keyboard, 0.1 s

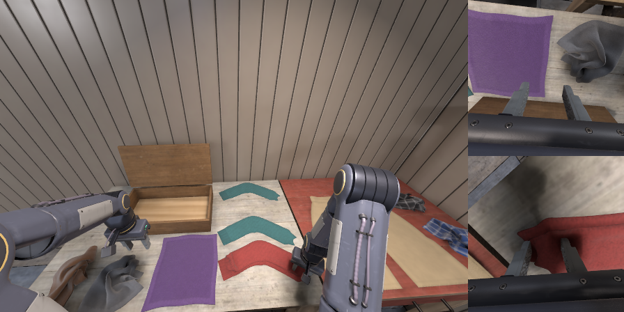R 287 780 279, 0 100 1, -89 -1 45, 44. L -339 574 282, 0 100 0, -100 0 -7, 50. Base. Camera 796, 0 56 83, 100 0 0

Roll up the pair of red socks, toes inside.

R> a2 w1 x10
